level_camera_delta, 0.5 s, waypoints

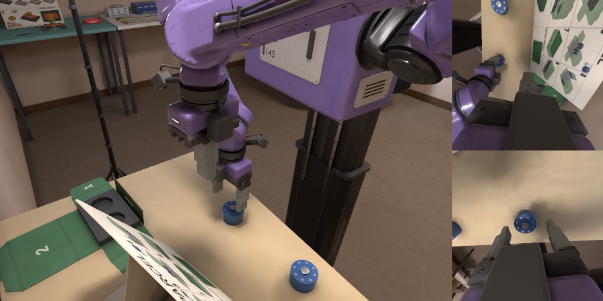R 12 513 546, 0 100 0, -67 0 74, 76. L -30 305 388, 0 100 0, -76 0 -65, 0. Base. Camera 589, 0 57 82, 100 -1 0

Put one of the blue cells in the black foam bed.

R513504500500500499500 L499501500500500500501 B500500500
